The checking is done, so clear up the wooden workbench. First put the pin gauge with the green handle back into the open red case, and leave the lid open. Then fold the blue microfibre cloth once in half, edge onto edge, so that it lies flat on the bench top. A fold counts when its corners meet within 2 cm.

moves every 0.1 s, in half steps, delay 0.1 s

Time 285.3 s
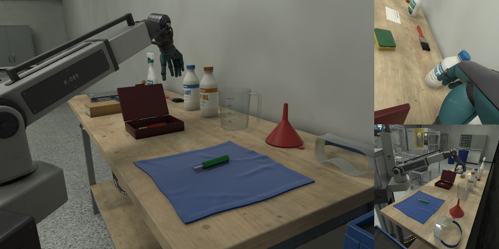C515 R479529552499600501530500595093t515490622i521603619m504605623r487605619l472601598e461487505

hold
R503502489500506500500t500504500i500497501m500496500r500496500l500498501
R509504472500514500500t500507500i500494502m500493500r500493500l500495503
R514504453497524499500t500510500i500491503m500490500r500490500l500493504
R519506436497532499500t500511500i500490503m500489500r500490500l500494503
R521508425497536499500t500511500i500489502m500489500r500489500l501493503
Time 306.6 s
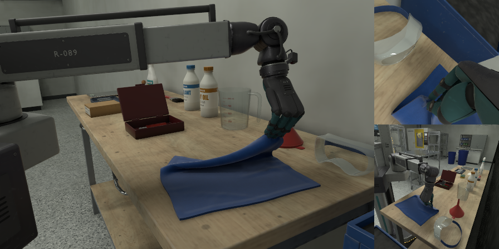C515 R555552415482592535542539418000t516539623i521553621m503549624r487547620l472550606e522495419

R533540442516500507500
R528546452513500506500
R524546461513500506500i498475487
R519546468512500505500
R515540478509500504500
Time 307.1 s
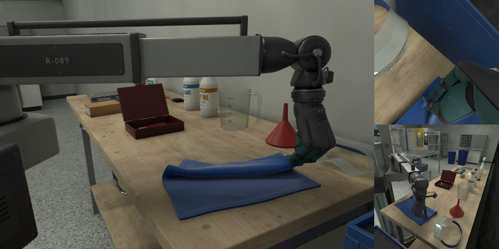C515 R563565400475584549539555426000t516539623i521553620m503549624r487547620l472550606e536506396

R509534483
R503518494501500502500
hold
hold
hold
hold
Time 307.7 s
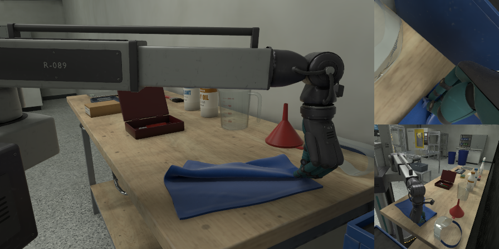C515 R564570398474582551538557427000t516539623i521553620m503549624r487547620l472550606e539510393

hold
R499498503
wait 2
R498496501t507545469m502485491
R500496500t504534480i499483493m502493495r499506501l499504501
R502494499t501510494i500501500m500507499r499514500l499510502
R502492499t499491499i500513502m500514500r500516500l500514502
R501492497t499488499i501515502m499514500l501514501
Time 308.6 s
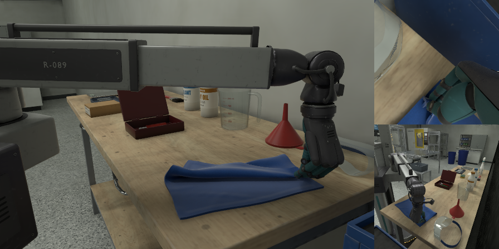C515 R565569398474582550538557427000t516538622i520554621m504553623r487556620l471556608e539509393

R501490497t499486500i501515501m500514499r501507499
R506476490t500493500i500506500m500507499r500505499l502503500
R511462480t500499501i500501500m500503500l501503500
R512458477i500498499m500499500r500502500l500502500
R510464481
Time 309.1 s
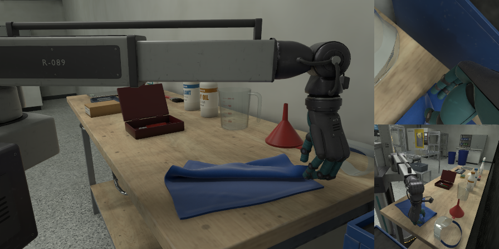C515 R567563394474582551538557427026t515527622i521568623m504568623r487567619l473568608e541503389

R506478490t500501500i500499500
hold
hold
hold
R481494511496508498500
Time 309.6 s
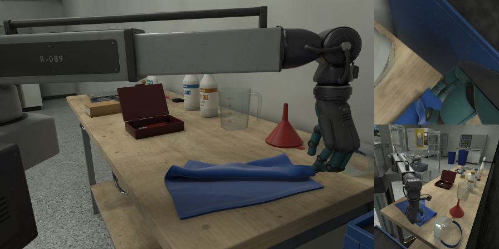C515 R568559392474582551538557427024t515528622i521567623m504567623r487568619l472569608e542501388

R460488523491514496500
R439482535484520496500
R426480543479526496500
R419478547476530495500
R419478547476530495500
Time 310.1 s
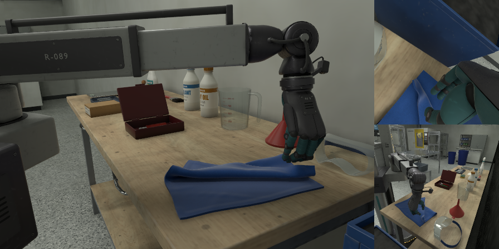C515 R553555400487590542524544413024t515528622i521567623m504567623r487568619l472569608e524498402

R418480550476530495500
R416486551476530495500
R416492551476530498500
R418498550477528500500
R420504549477528500500
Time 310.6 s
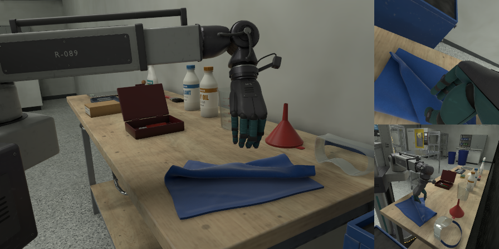C515 R531552412500597523500523403024t515528622i521567623m504567623r487568619l472569608e503497423

R420508549479528500500
R421512551480528502500
R422516550479528503500
R424518549479528503500
R429516546480526502500
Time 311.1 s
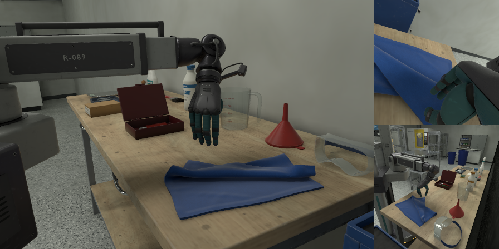C515 R510556423503600503475504403024t515528622i521567623m504567623r487568619l472569608e488503441

R443512538486520504500
R460510527490514503500
R479506516495508503500
hold
hold
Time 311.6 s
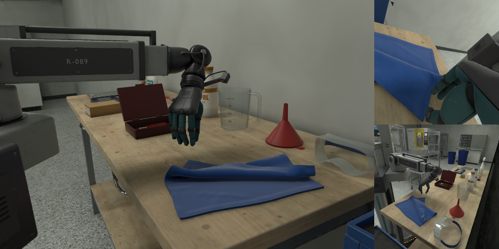C515 R501558428502600494464496407024t515528622i521567623m504567623r487568619l472569608e483507448

hold
hold
hold
R501502502
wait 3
R500520500499500503500
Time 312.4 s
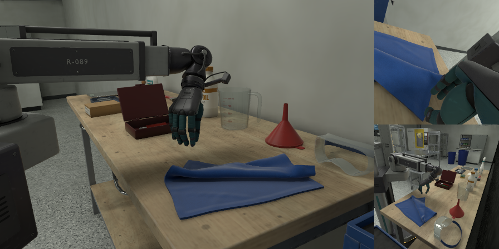C515 R501558428502600495464496407024t515528622i521567623m504567623r487568619l472569608e484507448

R499540498496502505500
R500554496495502507500
R501556497497500506500
R501548497
R500534500498500501500
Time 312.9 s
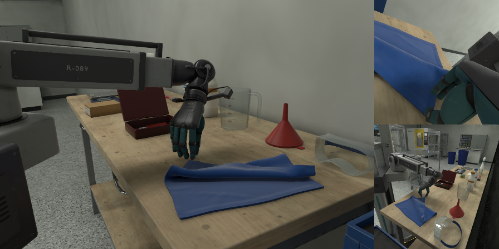C515 R501568427497600492464492407024t515528622i521567623m504567623r487568619l472569608e486517448

R499516503
R499508503
hold
Rt499498501
Rt499499501i500497500r500498500l500505500
R499508498t499503500i500494499m500496500r500495500l500501500
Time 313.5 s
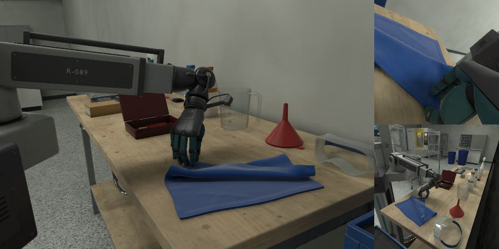C515 R501572427497600492464492407022t516529621i521567623m504567623r487567619l472570608e486520448

R498508497i500493499
R499508494m500496500r500495500
R499508494m500496500r500495500
R499508494t500503501i500498500m500496501r500495500
R497508495i500498500m500496501r500495500l500505500
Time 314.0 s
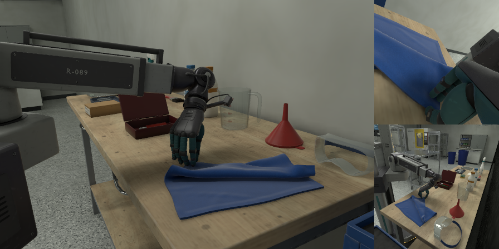C515 R500572426497600492464492407015t515530621i521560622m504561623r487559619l472570608e486519447

R497508495t500504500i500497499m500495500r500495500
R497508495t500505500i500496499m500494500r500495500
R499510494t500506500m500494500r500495500
R500506496t500505500i500502501m500495500r500495500
R499494494t500506500i500502501m500494500r500495500
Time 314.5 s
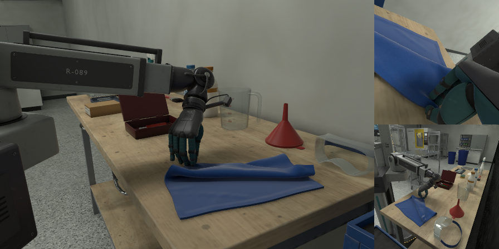C515 R500572424497600492464492407008t515531623i521556621m504553624r487552620l472575608e485519446

R497478490t500507499i500499499m500494499r500496500
R494460490t499507499i500496499
R493452488t499508499i500498499
R494458490i500504501
R496470493t499507499i500503501
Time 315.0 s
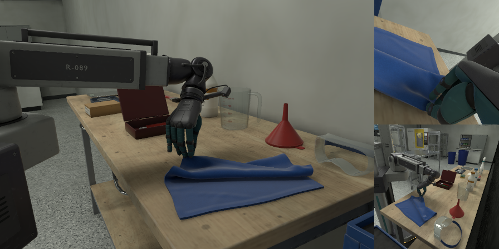C515 R498563421497600492464491407001t516537623i521555621m504551624r487548620l472575608e483512443

R499484498t499507499i500504501
Rt499506499
Rt500502499i500499500
Ri500496499
R500498500i500495499
R500492484506496503500i500496499
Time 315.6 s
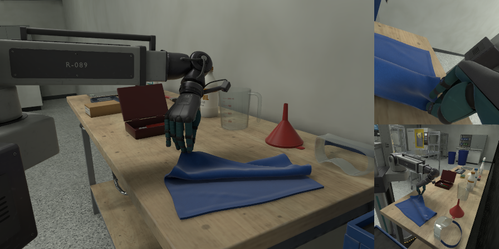C515 R498560420497600492464491407001t516537623i521556621m503552624r487548620l472575608e483510442

R501484465513490506500i500497499
R501476446519486510500i500496499
R501472435523482512500
R500478433527480514500
R501486437529482513500t499504498i500501500
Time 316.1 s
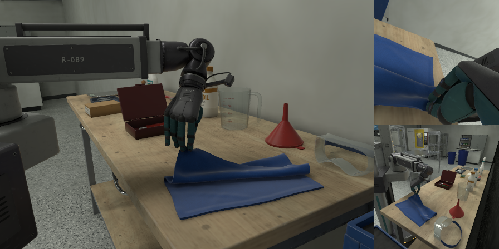C515 R498555407487599510477507403000t516537623i521551620m504551624r487548620l472575608e483502424

R501494442529482511500t501521491i499493497m501491496l500499500
R501502446528482509500t504536480i498484493m502487493
R500506449529482506500t507544469i498478488m502483490l501497500
R500506449531482505500t507541470l501496500
R500508449530480504500i497477487m503487492l500496500
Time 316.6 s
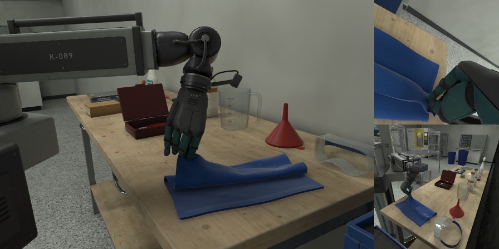C515 R498555394477592532490530405000t514547620i522551620m504545621r487548620l472573608e483499406

R500512449529480502500t508536473i497475487m502489494l500497500
R500518449527482498500l500497500
R499522450522484494500l500497500
R498526453520486491500t501495502i499500500m500506501r500504500l500499500
R497528455516486488500
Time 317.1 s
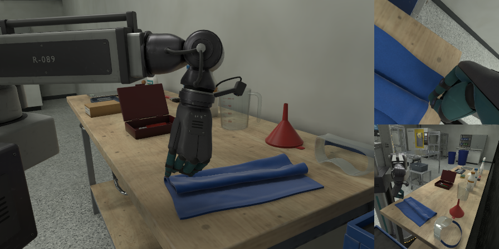C515 R498559380471582549506553415000t514547620i522552620m504545622r487548620l472568608e483501386

R498532460514488488500t500498501i500499500r500503500l500499500
R498536464512490489500t504528483i499483492m501494496l500498500
R500536472510492490500t504525486i499485494m501494497
R500532479507492492500t502515492i500491496m500496498l500499500
R499520491t502504498i501496499m500499500
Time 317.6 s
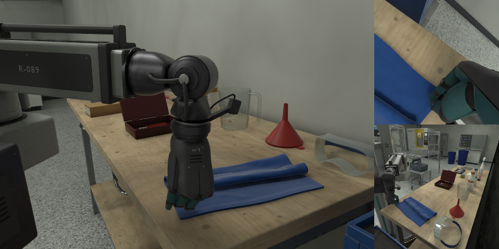C515 R498569370474578557521562425000t514546620i521552620m504550622r487551620l472566608e478509370

Rt501500499i500499499m499500500
Rt500499500i500501500m500501501
Rt500501499i500500499m500501500
hold
R500498500t500497500i500503500m500504500r500504500l500501500
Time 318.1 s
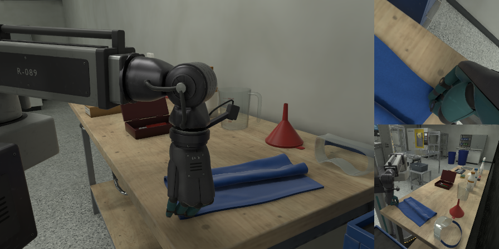C515 R498570370474578557521562425000t514543620i522553620m504551623r487551620l472566608e477510370

R500496500t500489501i501510502m500511500r500510500l500502500
R502494499t500484501i500514503m499518502r500514500l500503500
R502494499t500486501i499512502m500512500r500510500
R501494497r500507500
R501490495t500497500
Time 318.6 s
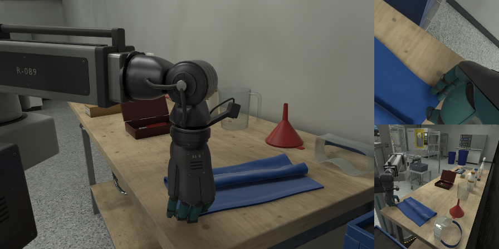C515 R498569369474578557521562424023t514528622i522567623m503566623r487565620l472569608e478509370

R506478487
R512464477i500500501
R513462474t501501500i500499500
R510466478
R506480490
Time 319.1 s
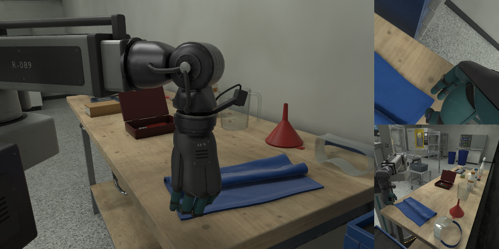C515 R501561363474578557521562424024t515528621i521567623m504567623r487567620l472569608e481503365

R501492497
hold
hold
R500498512494502501500
R500494523486506504500
R498492536478508506500
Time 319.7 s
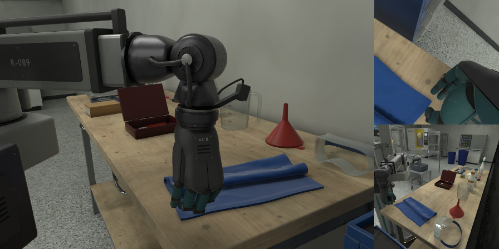C515 R501560364474580555520560422024t515528621i521567623m504567623r487567620l472569608e481501368

R497492543473510509500
R497492546471510510500
R497492546471510510500
R498492548470512508500
R498494548472512507500
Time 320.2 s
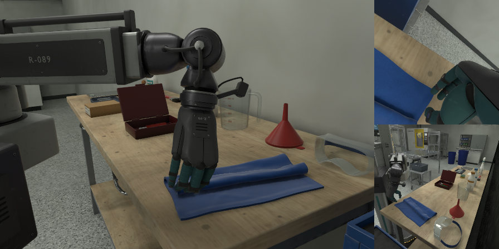C515 R500558373472588538510542410024t515528621i521567623m504567623r487567620l472569608e483501384

R498496548472510504500
R497500546472510500500
R497502546473512497500
R497504546474512494500
R496506544474510492500
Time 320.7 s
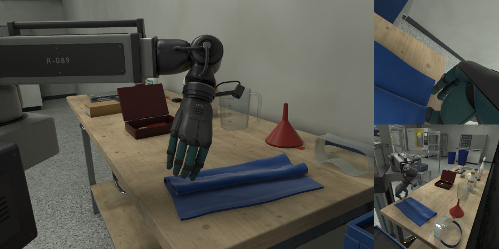C515 R499558385474595515498514401024t515528621i521567623m504567623r487567620l472569608e484504407

R496506544476510491500
R495506542475510489500
R495506540477510488500
R496504533482508489500
R499502522489506493500
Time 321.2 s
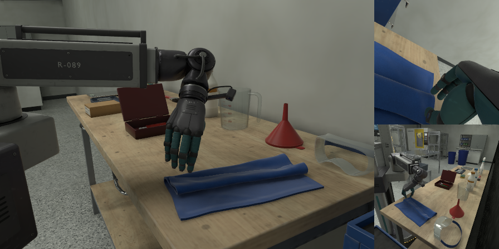C515 R498560395484599494489493401024t515528621i521567623m504567623r487567620l472569608e481509422

R498502513
hold
R499500503500500500500
R501498502
R501502502
R501522502
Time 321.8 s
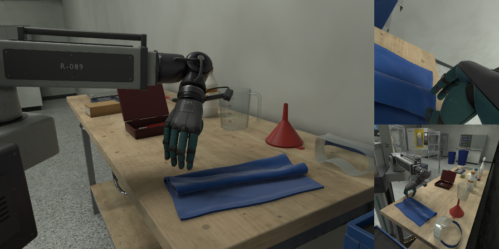C515 R498560397486599491487489401024t515528621i521567623m504567623r487567620l472569608e480510424

R499542503
R501546502
R501538502500498500500
R501522502
Ri500501500r500499500l501499500
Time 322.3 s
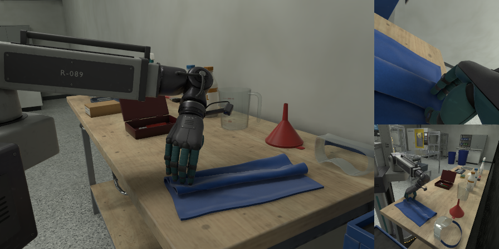C515 R498570397486599491487489401024t515528621i521567623m504567623r487567620l472569608e481517424

Rt501505499i500498500m500499500r500496500l501496500
Rt501509497i499496499m500497499r500495500l500495500
Rt501512497i499494499m500496499
Rt500508498
Rt500502500i500499500m500499500r500499500
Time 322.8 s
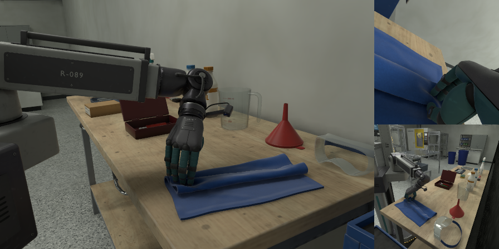C515 R498570397486599491487489401011t516537619i520563622m504564622r487562620l472564608e481518424

Rt500498501r500498500l500498500
Ri500499500m500499500
R500500500t501512496i500492499m501495499
R499500498t504527486i500483495m501491497r500499500l501499500
R498500497t506534478i499477491m501488495r500498500l500498500
R498500497t505530480i499478491m500489495r500497500l500497500
R500500496r500497500l500497500
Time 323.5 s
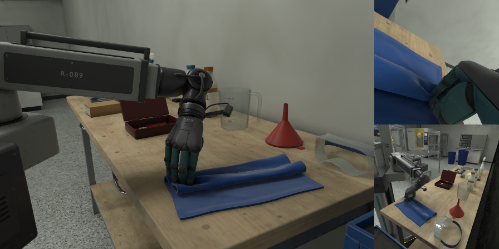C515 R498570396486599491487490401000t515545617i517560622m504558621r487559620l472561608e480518423

R500500496i503477492m500489496
R501500497t504528481i498475491r500498500l500498500
R501500497t504529480i498474490m501490496r500498500l500498500
R500500496t505530479i500473489m502490496r500497500l500497500
R500498496t504532478m501489496r500496500l500496499
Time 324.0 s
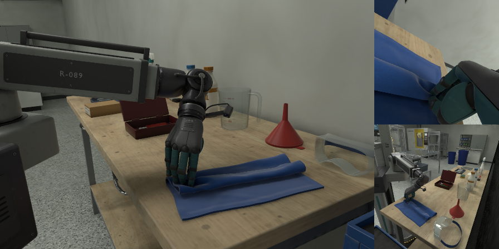C515 R498570395486599491487490401000t518546617i523560622m504554620r487556620l472558608e480518422

R498484492500502500500i497473489m501489496
R497466488499502503500
R498460485499504505500t504532478i498472488m501489495r500499500l500499500
R498462485499504505500r500499500
R499476491i498471488
